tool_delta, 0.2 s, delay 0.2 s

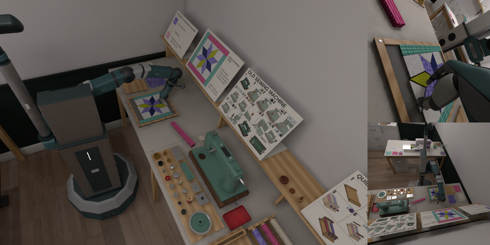R -68 1202 1260, -13 97 23, -65 9 -76, 23, tips 15 20 125, 15 74 125, 6 43 74. Base. Camera 1247, 5 75 66, 100 -7 0

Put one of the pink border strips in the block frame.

R496499483510488475501t500499500i500500500m500500500 B500500500
